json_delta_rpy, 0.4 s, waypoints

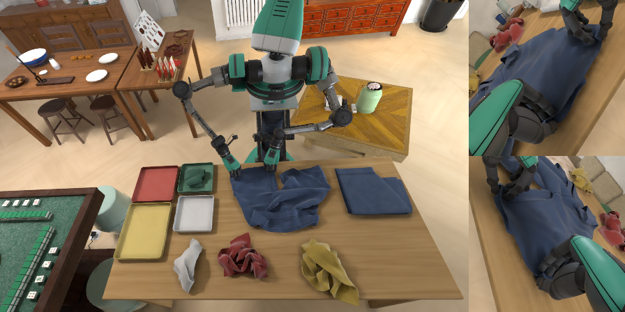R 400 -246 17, 1 1 -100, 76 65 1, 8, tips 15 35 125, 21 58 126, 4 58 125, -13 56 122, -28 57 109. L 380 -60 17, 1 0 -100, -90 43 -1, 7, tips 15 -35 125, 21 -57 126, 4 -57 125, -12 -56 122, -28 -58 109. Base. Camera 1128 -149 1108, -61 -8 -79, -1 100 -9

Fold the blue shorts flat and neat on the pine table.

{"right": {"position": {"x": 0.8, "y": -0.7, "z": -1.9}, "rotation": {"roll": -0.3, "pitch": 0.3, "yaw": -0.1}, "grip": 0.00, "thumb": {"thumb_x": 0.0, "thumb_y": 9.1, "thumb_z": 0.2}, "index": {"index_x": -0.8, "index_y": -10.9, "index_z": -1.5}, "middle": {"middle_x": 0.0, "middle_y": -8.9, "middle_z": 0.1}, "ring": {"ring_x": 0.0, "ring_y": -7.9, "ring_z": 0.0}, "little": {"little_x": 1.0, "little_y": -7.4, "little_z": 0.1}}, "left": {"position": {"x": 2.5, "y": -0.7, "z": -2.3}, "rotation": {"roll": 0.2, "pitch": 0.1, "yaw": 0.0}, "grip": 0.00, "thumb": {"thumb_x": -0.2, "thumb_y": -8.6, "thumb_z": -0.1}, "index": {"index_x": 0.2, "index_y": 10.5, "index_z": -1.7}, "middle": {"middle_x": 0.0, "middle_y": 8.4, "middle_z": -0.4}, "ring": {"ring_x": -0.1, "ring_y": 8.2, "ring_z": 0.2}, "little": {"little_x": 0.4, "little_y": 9.0, "little_z": 0.1}}}
